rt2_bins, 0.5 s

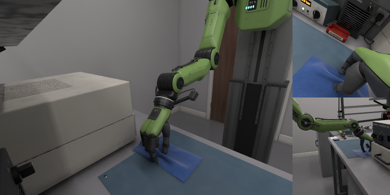R 654 -64 878, 1 13 -99, 100 3 2, 14, tips 15 26 124, 16 67 125, 6 43 74, -10 40 66. Camera 915 188 1182, -63 -71 -32, -73 68 -7

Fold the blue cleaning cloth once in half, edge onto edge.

0 125 128 128 128 126 128 238 128 130 128 128 126 128 128 128 124 128 127 124
